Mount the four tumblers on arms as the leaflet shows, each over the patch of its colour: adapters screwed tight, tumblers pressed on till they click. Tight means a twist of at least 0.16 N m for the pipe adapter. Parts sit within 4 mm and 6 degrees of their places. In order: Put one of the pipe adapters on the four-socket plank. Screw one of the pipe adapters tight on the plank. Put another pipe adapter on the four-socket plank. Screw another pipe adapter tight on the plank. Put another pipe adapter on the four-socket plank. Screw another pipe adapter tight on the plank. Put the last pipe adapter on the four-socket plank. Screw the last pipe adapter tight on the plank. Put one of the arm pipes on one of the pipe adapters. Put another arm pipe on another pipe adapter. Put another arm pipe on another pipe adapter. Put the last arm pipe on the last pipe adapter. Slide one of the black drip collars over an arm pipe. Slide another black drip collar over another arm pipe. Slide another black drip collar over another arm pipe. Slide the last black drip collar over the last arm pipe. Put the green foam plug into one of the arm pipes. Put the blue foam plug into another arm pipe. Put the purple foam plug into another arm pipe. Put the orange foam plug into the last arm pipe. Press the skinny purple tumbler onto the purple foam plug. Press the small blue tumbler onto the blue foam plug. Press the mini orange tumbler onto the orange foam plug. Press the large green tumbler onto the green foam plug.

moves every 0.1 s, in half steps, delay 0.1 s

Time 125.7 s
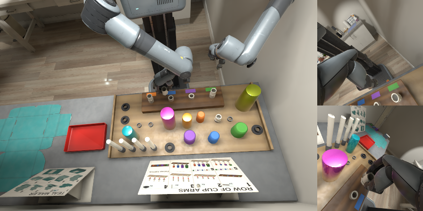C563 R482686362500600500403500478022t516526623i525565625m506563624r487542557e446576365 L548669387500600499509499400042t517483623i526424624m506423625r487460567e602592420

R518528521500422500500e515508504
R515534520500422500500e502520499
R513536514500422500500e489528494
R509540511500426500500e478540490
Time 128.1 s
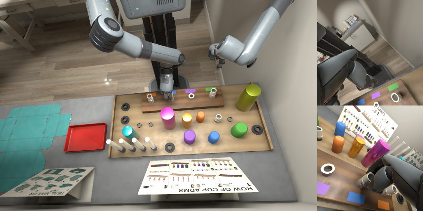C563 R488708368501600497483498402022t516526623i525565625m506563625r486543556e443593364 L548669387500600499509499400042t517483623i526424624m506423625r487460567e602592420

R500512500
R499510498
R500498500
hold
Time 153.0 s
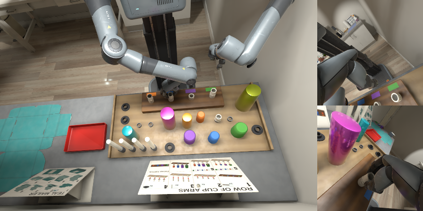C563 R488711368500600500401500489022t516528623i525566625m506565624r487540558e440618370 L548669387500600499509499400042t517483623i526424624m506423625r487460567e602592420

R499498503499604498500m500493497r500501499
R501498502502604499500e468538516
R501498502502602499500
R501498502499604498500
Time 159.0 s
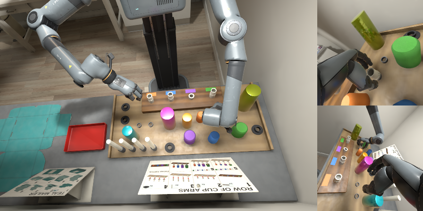C563 R446669348500600500590500457042t517517623i526576625m506576624r487540567e357609412 L551720335500600501442501419050t517486623i527420624m506419625r487460567e553622383

L501504502
hold
hold
Lt500496500i500503500m500503500
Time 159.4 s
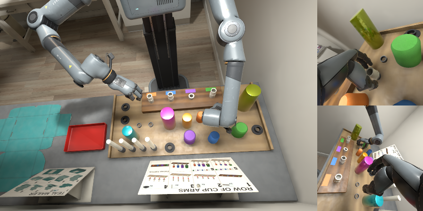C563 R446669348500600500590500457042t517517623i526576625m506576624r487540567e357609412 L551721335500600500442501419050t517486623i527420624m506419625r487460567e552623383

Lt500491500i499508500m500509500
L499500498t500488500i499512500m500512500
Lt500489500i499511500m500512500
Lt500490500i499511500m500512500
R500500500 Lt500491500i499507500m500506500
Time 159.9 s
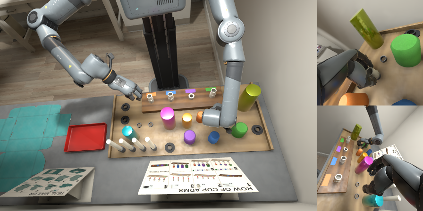C563 R446669348500600500590500457042t517517623i526576625m506576624r487540567e357609412 L551722335500600500442501419027t517475623i525432624m506432625r487460567e552624383

Lt500499499i500501499m500501499
Lt501493498i500503499m500503498r500500498
L500502500t502487496i500506498m500506497r500500497
Lt502485496i499507498m500507497r500500497
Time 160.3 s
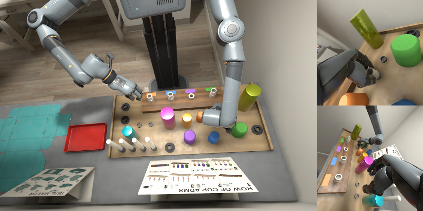C563 R446669348500600500590500457042t517517623i526576625m506576624r487540567e357609411 L551721335500600500442500419023t517474624i525433625m506435625r487460566e552623383

Lt501491498i500505499m500504499r500500497
Lr500500497
Lr500500497
Lm500505498r500500497
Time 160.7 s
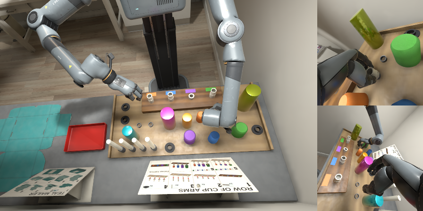C563 R446669348500600500590500457042t517517623i526576625m506576624r487540567e357609411 L551722335500600500442500419022t517473623i525433625m506435625r487460562e551624383

hold
Lr500499497
hold
R502500490t500502500i500498500m500499500 L500490500
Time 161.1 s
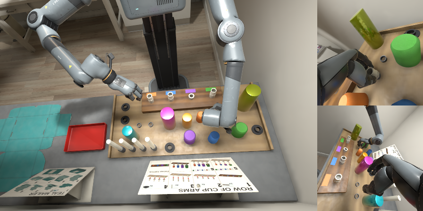C563 R446669348500600500590500457042t517517623i526576625m506576624r487540567e357609411 L551722335500600500442501419022t517473623i525433625m506435625r487459558e552624383

R509500474t500506499i500496499m500497499r500500498 L500472500m500504498r500499499
R516500452t500501500i500499500m500499500r500500501 L500456500501488502500
R523502433i500501500r500500501 L498448501501468502500
R529502417m500501501r500500501 L495444504500450500500t501490497i500506498m500505498r500499500
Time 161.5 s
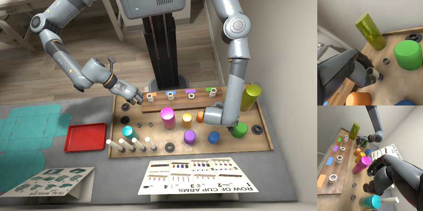C563 R448669341500600500590500457038t517520623i526574625m506574624r487540566e360612407 L551715335500600500448500415022t517473623i525433625m506435624r487458557e556621383

R532500403i500501500 L493442509500436500500t501488497i499507498
R533500396 L489446516501426502500t501486496i499508498m500506498
R535500395 L483450521502422504500
R535500400498498501500 L478460525501424502500
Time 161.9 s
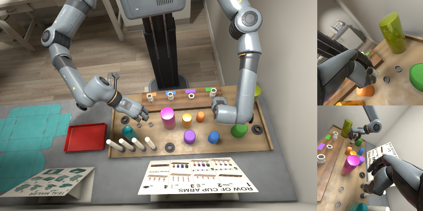C563 R455670320500600501590500457040t517519623i526575625m506575625r487540567e371618393 L548703337500600500494500400022t517473623i525434625m506435624r486457557e564617385

R530500408 L475466528501424502500
R525500422 L472474530501424502500
R521500434 L469480533502422504500
R514504452 L467486534502424504500
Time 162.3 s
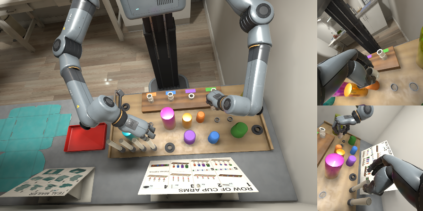C563 R461670301500600501591501458040t517519623i526575625m506575625r487540567e387619380 L543696343500600499548499412022t517473623i525434625m506435624r486457557e576618393

R506514473 L468490536501422502500
R500516491 L468494536501422502500
L467496534501424502500
R498502501 L467498534501424502500
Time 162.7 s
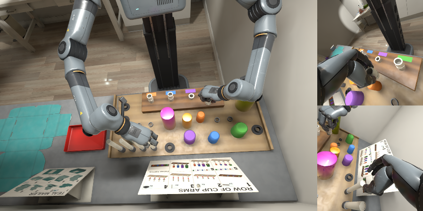C563 R463673296500600500591501458040t517519623i526575625m506575625r487540567e394620376 L536694350500600500588500452022t517473623i525434625m506435624r486457557e588620408

L467502534499424503500
L466504537499422503500
L464502538499422503500
L464502538499426503500
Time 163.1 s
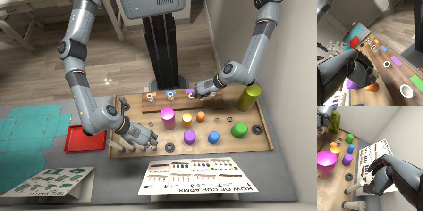C563 R463673296500600500591500458040t517519623i526575625m506575625r487540567e393620376 L528694358501600500600499507022t517473623i525434625m506435624r486457557e596618423

L464504538499430503500
L465506535499436503500e514480527
L469512529499446503500e505500522
L472516525501454502500e494536535
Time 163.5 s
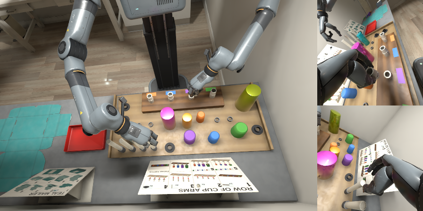C563 R463673296500600500591500458040t517519623i526575625m506575625r487540567e393620376 L521695365500600500584500554022t517473623i525434625m506435624r486457557e601613431

L475522522501458502500e471592578
L485530515501458502500e439632616
L498534510500462500500e423622614
L503534507499476498500e439576575
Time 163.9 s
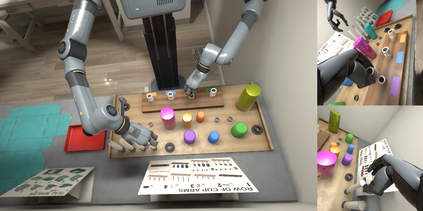C563 R463673296500600500591500458040t517519623i526575625m506575625r487540567e393620376 L516700369498600500564501577021t517473623i525433625m506435624r486457557e594630446

L501528502499490498500e466534532
Lt502489498m500505499e485514511
Lt501492498i500506498m500504499
L501500502
